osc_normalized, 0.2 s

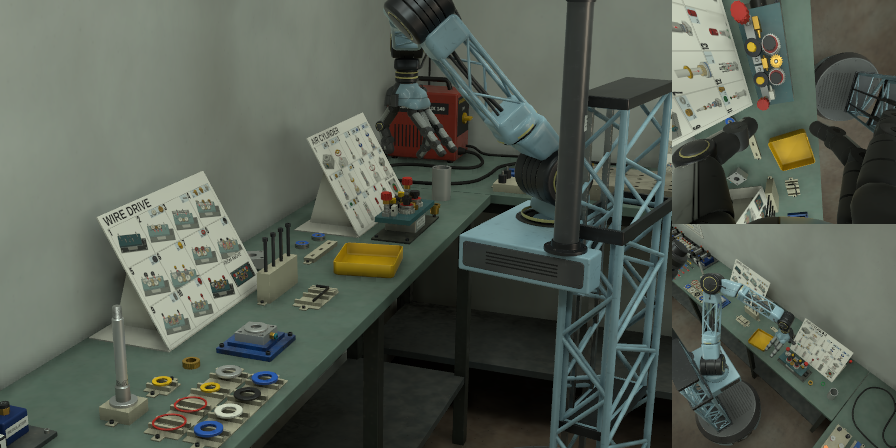R 525 -117 250, 0 0 -100, -100 0 0, 70, tips 0 -48 174, 30 123 158, 0 46 177, -30 125 157. Base. Camera -812 2098 809, 55 -78 -28, -82 -57 -1

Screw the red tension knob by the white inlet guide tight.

done
